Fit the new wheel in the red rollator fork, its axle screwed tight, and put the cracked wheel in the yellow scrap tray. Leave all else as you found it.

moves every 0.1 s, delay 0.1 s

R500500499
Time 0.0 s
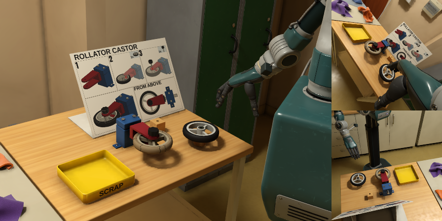C526 R560632530500600500412500547096t515488623i521606624m504606625r487607622l472604602e614516487

B504499496
B515497484
B529494470
B540491458
B545489454
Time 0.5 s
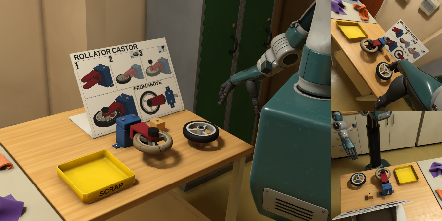C526 R562632535500600500414500552096t515488623i521606624m504606625r487607622l472604602e613516490

B543489455
B536491462
B523494475
B509498490
hold
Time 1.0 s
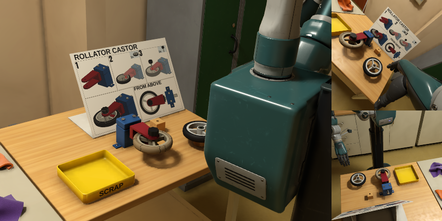C526 R565633551500600499422500563096t515488623i521606624m504606625r487607622l472604602e611516498

R501498496
hold
R498501501
hold
hold
